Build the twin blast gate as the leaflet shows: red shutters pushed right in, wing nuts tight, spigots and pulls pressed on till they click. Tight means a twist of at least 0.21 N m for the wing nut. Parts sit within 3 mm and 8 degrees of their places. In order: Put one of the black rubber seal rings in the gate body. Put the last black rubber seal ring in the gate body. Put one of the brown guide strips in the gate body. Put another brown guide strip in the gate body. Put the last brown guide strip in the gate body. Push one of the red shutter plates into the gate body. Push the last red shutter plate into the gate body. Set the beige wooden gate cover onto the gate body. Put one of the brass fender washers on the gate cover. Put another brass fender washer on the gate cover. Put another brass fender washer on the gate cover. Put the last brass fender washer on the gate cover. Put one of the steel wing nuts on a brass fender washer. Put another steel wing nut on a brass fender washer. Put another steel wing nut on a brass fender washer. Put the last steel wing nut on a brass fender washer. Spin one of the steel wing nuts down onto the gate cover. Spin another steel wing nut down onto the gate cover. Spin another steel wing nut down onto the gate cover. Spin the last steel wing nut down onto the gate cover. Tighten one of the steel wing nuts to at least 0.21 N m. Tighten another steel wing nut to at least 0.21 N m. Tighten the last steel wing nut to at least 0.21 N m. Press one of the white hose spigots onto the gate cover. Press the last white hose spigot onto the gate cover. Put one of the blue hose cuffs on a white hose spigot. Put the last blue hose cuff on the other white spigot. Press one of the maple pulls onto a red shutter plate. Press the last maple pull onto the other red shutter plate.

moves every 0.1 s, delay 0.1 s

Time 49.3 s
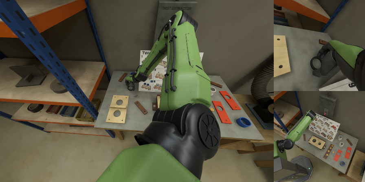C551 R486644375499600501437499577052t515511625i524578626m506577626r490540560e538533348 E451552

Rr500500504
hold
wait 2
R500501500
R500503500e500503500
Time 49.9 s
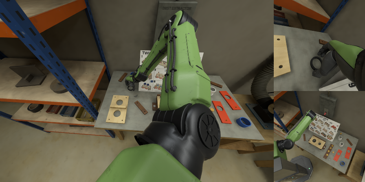C551 R486644375499600501437499577062t515508625i524585626m506585626r490540566e538533348 E451552

R499504500e500504500
R500503499e500503500
Ri500501499m500499499
Rt503508500i500499499m500497499r500500499
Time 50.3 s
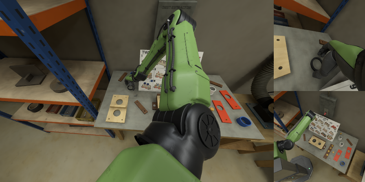C551 R485644377499600501437499577064t513506624i524585626m506585625r490540566e536533349 E451552

Ri500499500r500500497
Rm500498500
Rr500500497
R504499499r500500497e510500499
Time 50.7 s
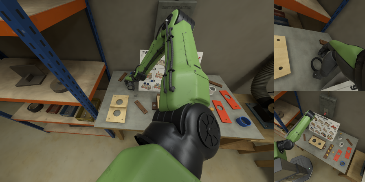C551 R485644377500600501437499577063t512506624i523585625m506583624r490540563e535533350 E451552

R503496499t503506501m500501501r500501498e509496499
R503494500e508496499
Rt501498500i500500499m500502500r500500505
Rt500497500i500501500
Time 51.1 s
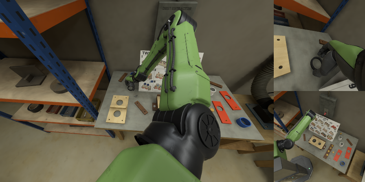C551 R486645375499600501437499577057t515512624i524584626m506583625r490541561e538533348 E451552

hold
R499500500
hold
R500502500500500499500
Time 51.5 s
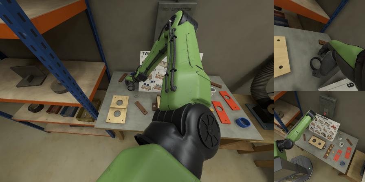C551 R486644375499600501437499577061t515509624i524585626m506584625r490540566e538533348 E451552

R500507500498500498500
R499509500497500498500
hold
hold
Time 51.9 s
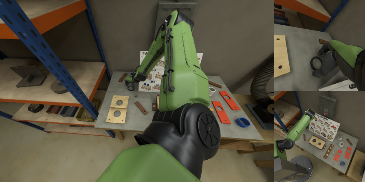C551 R485646376501600500437501577060t515509624i523584625m506584625r490540566e535533349 E451552

R501506499499500499500i501501500m501501501
hold
hold
Rm500501501
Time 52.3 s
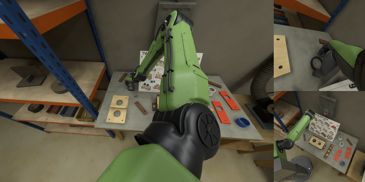C551 R485646376501600500437501578061t515509624i524585625m506585625r490540566e535533349 E451552

R500505499
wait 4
R500503499
Ri501501500e496498501
Rm500502501
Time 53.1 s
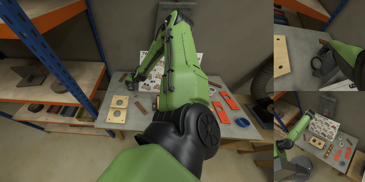C551 R486646376501600500437500578061t515509624i524585625m506585625r490540566e535533349 E451552

hold
R500503499
Ri500501501
hold
Rt500505500i500495500m501496501
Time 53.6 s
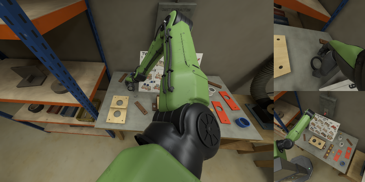C551 R486646376501600500437501578061t515509624i524585626m506585625r490540566e534533349 E451552

R500503500i500497500m500495500
hold
Rt500504500i499495500m500495500
Rt500504500m500495500
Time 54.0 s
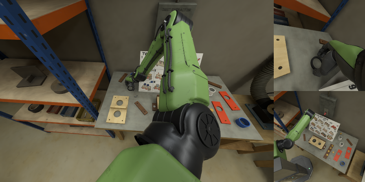C551 R486646376501600500437501578054t515513624i524582626m506581625r490540566e534533349 E451552

Rt500504500m500495500
Rt500504500m500495500
Rt500499500m501500500
Ri500495500
Ri500495500
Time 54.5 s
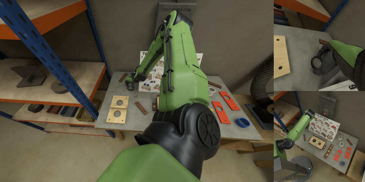C551 R486646376501600499437501578049t515516625i524581626m506578625r490540566e534533349 E451552

hold
Rm499500500
hold
hold
Ri500494500
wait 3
Ri500494500
hold
Ri499494499
R501502498i499493499
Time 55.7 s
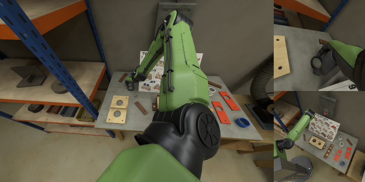C551 R485646376501600499437501578049t515514625i524579626m506578625r490540566e534533349 E451552

R501499498e497496501
R501494499t500505500i500499500m500498500e496491501
R500492500t501511499i500499500m500496499r500500497e497490501
Rt501512498m500496499e498495500
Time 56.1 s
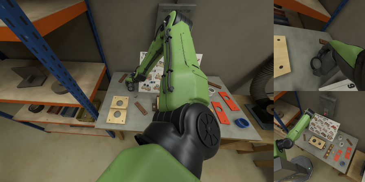C551 R486647375501600499437502578049t515513625i524575625m506578625r490540566e534533349 E451552

Rt501510499i499494499m500496499r500500497
Ri499493499m500496499r500500497
Rt500505500i500494500m500496500r500500497
Rt499497501i501501501m500501501r500500499
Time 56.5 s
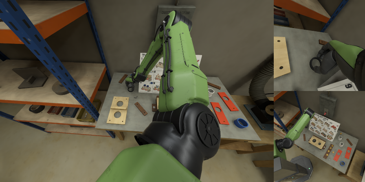C551 R486647375502600498437502578033t516524624i523572625m506573624r490540562e534533349 E451552

Rt499501501i501497500m500497501r500500505
Rt499502501i500495500m500497501
Rt500504500m500496500
Rt500505500i500495500m500495500
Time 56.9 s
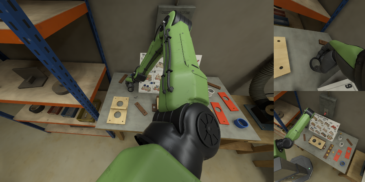C551 R486647375502600498437502578028t515526625i524567625m506570625r490540565e533533349 E451552

Rt500505500i500495500m500495500
Rt500505500i500495500m500495500
Rt500504500i500495500m500495500
Rt500505500i500495500m500495500
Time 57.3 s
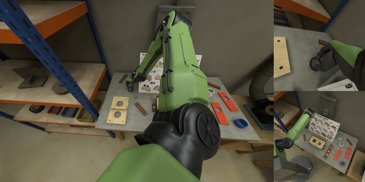C551 R486647375502600498437502578016t515531625i524561625m506564625r490541566e533533349 E451552

Rt500505500i500495500m500495500
Rt500505500i500495500m500495500
Rt500505500i500494500m500495500
Rt500505500i500494500m500495500
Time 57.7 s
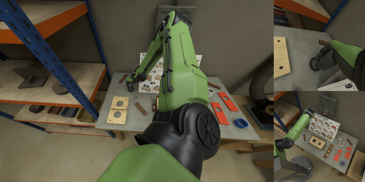C551 R486647375502600498437502578005t515537625i524555626m506558625r490541566e533533349 E451552

Rt500499500i500501500m500501500
R500498500t500488500i500514500m500511500
R500497499500500501500t500479500i501522501m500516500
R500496499501500501500t500473500i500528500m500519500
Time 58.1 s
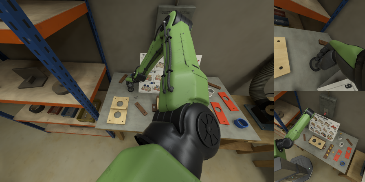C551 R486647375501600499437502578012t515533625i524559626m506562625r490541566e534533349 E451552

R499496500t500476499m500520500
R499497500i499515499m500517500
R500499500500500500500
Rt500497500
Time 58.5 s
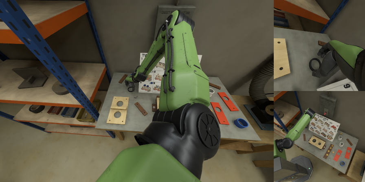C551 R486645375500600500437500577063t515507624i524585626m506585626r490541566e536533348 E451552

hold
hold
R500503499e500503500
R500508499e500508500
R499511500e500511500
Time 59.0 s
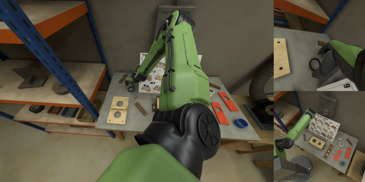C551 R486646375500600500437500577067t515505624i524587626m506587625r490541566e536533348 E451552

R499508500e500508500
hold
hold
hold
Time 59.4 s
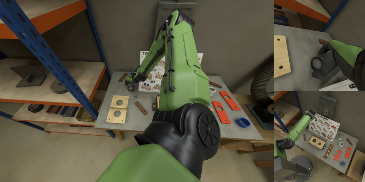C551 R486646375500600500437500577067t515505624i524587626m506587625r490541566e536533348 E451552

hold
Rt500502500m500499500
Rt500506500i500496500m500495500
Rt500506500
Rt500505500m500495500
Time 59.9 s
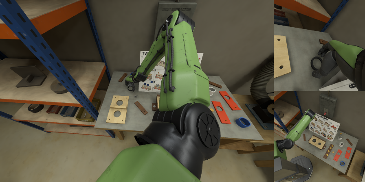C551 R486646375500600500437500577062t515509624i524585626m506585625r490541566e536533348 E451552

Rt500505500i500496500m500495500
Ri500496500m500495500
Rt500504500i500496500m500495500
Rt500504500i500495500m500495500
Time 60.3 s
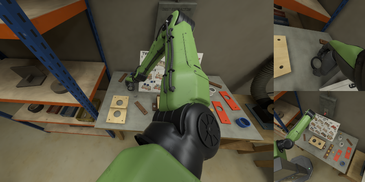C551 R486646375500600500437500577051t515514624i524581626m506579625r490541566e536533348 E451552

Rt500504500i500495500m500495500
Rt500499500i500495500m501500500
Rt500501500i500499500m500499500
R500500500t500506499i500498499m500497499r500500499
Rt500511499i500497499m500495499r500500497
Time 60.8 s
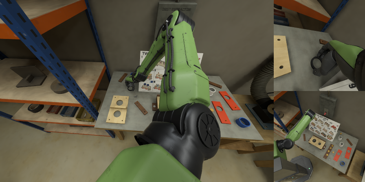C551 R486646375500600500437500577048t515514624i524576626m506577626r490541566e536533348 E451552

hold
Ri499496500m500495499r500500497
Rt501509499r500500497
hold
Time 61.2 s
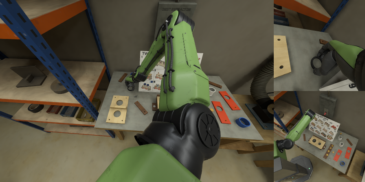C551 R486646375500600500437501577045t515516624i524576625m506576626r490541562e536533349 E451552

Rr500500497
hold
Rr500501497
hold
hold
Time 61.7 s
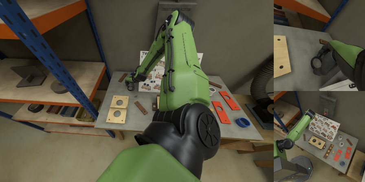C551 R486646375500600500437501577045t515516624i523576626m506575626r490541558e535533349 E451552

R500499500r500501498
R500496500e502497500
R500492500t501508499m500496499r499501499e501493500
R500492500e501492500
Rt500505499i500496499m500496499r500500501
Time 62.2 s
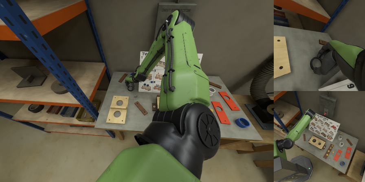C551 R485645375500600500437500577040t516519624i523575626m506574625r490542556e536533348 E451552

Rt499505500i500496500m500496500
Rt499497501i501499500m500500501r500498505
Rt499501501i501497500m500497501r500498509
Rt500501501i500496500m500496501
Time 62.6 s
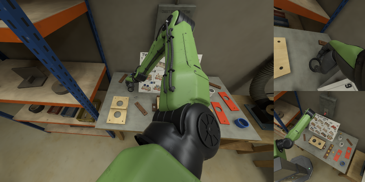C551 R486646375500600500437500577029t515526623i523570625m506569625r490542558e536533348 E451552

Ri500496500m500495500
Rt500504500i500496500m500495500r500500502
Rt500505500i500496500m500494500
Ri500496500
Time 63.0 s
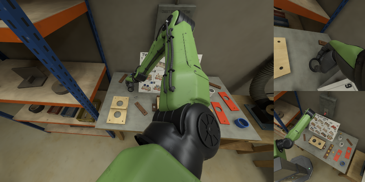C551 R486646375500600500437500577023t515527624i524566625m506565625r490540566e536533348 E451552

Rt500504500i500496500m500495500
Rt500504500i500496500m500494500
Rt500504500i500496500m500494500
Rt500504500i500496500m500494499
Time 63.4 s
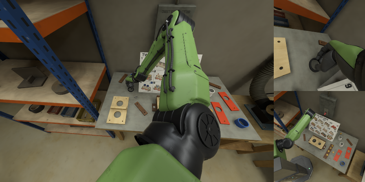C551 R486646375500600500437500577012t515532624i524561625m506558626r490540566e536533348 E451552

Rt499504500i500496500m500495499
Rt499504500i500495500m500496500
Rt500505500i500495500
R500495500t500505500i500495500e501495500
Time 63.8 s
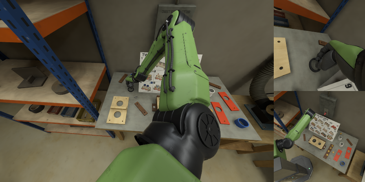C551 R486646375500600500437500577002t515537624i524556625m506551625r490540566e536533348 E451552

R500488500t500505500i500496500e501488500
R500482499t500503499i499498499m500498499e501482500
R500481499t501508497i499496498m500496497r500500497e501482500
R500487499t501509497e501487500
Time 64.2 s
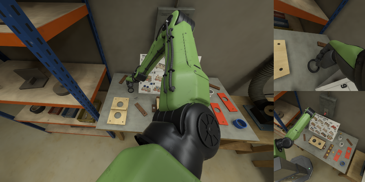C551 R486646375500600500437500577000t515541625i524551626m506551626r490540566e536532348 E451552

R500495500i499496499r500500497
Rr500500497
Rr500500497
Rr500500497
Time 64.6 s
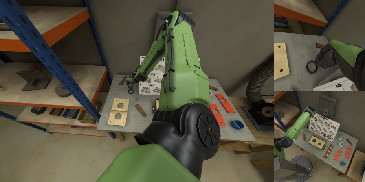C551 R486646375500600500437500578000t515543624i524551625m506550625r490540563e536533348 E451552

Rr500501497
Rt501506498i500499500
Rt500495501i502511503m499495496r500500499
Rt499476503i500530504m498487476r500499502
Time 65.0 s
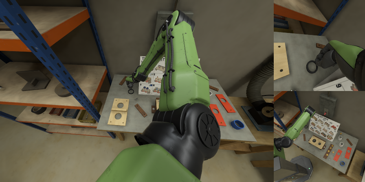C551 R486646375500600500437500577000t515542624i524551625m506550625r490541559e536533349 E451552

Rt498464502i495545500m498489461r500499505
Rt498459500i492540497m500498457r500499506
Rt501466496m502504475r500500505
Rt501478496i495513496r500500503
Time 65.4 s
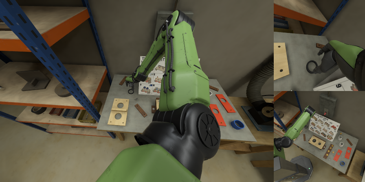C551 R486646375500600500437500577041t514510627i520593628m504538586r490540563e536533348 E451552

Rm501502497
hold
Rm500502498
Rt500501500i499497501
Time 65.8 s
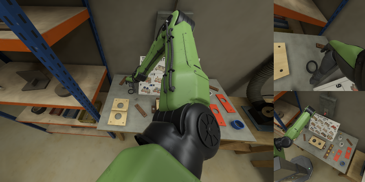C551 R486646375500600500437500577071t515488623i515606624m506543575r490540566e536533348 E451552

R499499501t500509501i499486501
R498499502t500513501i500484500
R498499503t500514499
R498499504t500512493i500489486
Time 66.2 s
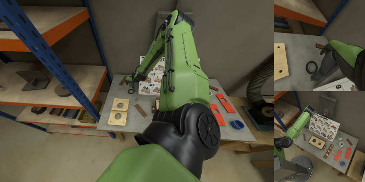C551 R485645376500600500437501577054t515498624i515590625m506544574r490540566e535533349 E451552

R498498504t500513486i501488483
R498497504t501511484i501490485
R497497504t501510489i501490494
R497498504500500500500t501512494i501490499
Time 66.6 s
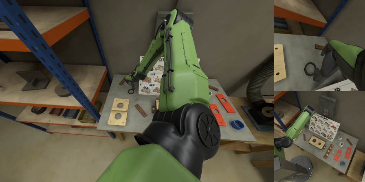C551 R484645378500600500437500577031t516514610i516577608m506544574r490540566e534532349 E451552

R498498503t501510498i501490500
R498498503t501510499i500495500
R498499502t500498500i500499500
Rt500498499i501498499m500500498r500500498
